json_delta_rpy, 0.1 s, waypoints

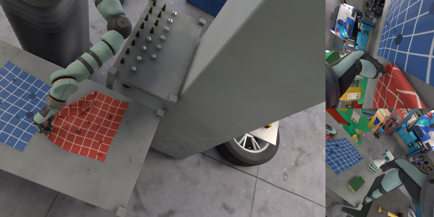R 404 23 1200, 0 0 -100, 100 0 0, 81, tips 13 -10 103, 18 89 104, 3 90 105. L 630 403 894, 31 27 -91, -86 49 -15, 0, tips 12 -33 105, 18 -43 106, 3 -42 107. Camera 775 655 1765, -43 11 -90, -33 90 27

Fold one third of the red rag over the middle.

{"right": {"position": {"x": -0.2, "y": 0.4, "z": 0.1}, "rotation": {"roll": 0.2, "pitch": -0.2, "yaw": 0.0}}, "left": {"position": {"x": 0.7, "y": 3.6, "z": 4.5}, "rotation": {"roll": 1.3, "pitch": 2.9, "yaw": 0.0}, "thumb": {"thumb_x": 1.5, "thumb_y": -11.1, "thumb_z": -3.5}, "index": {"index_x": -1.6, "index_y": 7.9, "index_z": -3.0}, "middle": {"middle_x": 0.0, "middle_y": 5.4, "middle_z": -3.1}}}
